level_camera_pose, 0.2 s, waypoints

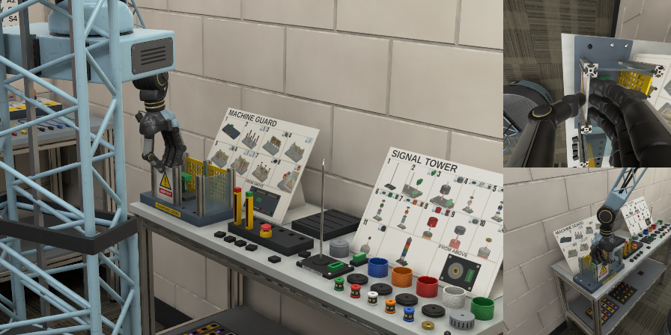R -261 658 2327, 12 99 9, 75 -15 65, 2, tips 0 -14 176, 30 12 178, 0 11 178, -30 11 178. Camera 802, 0 28 96, 100 0 0
R435664832512599509575485565002t500500500i500500500m500500500r500500500

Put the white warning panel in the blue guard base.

R435664832512599509575485565008t500496500i500504500m500505500r500505500
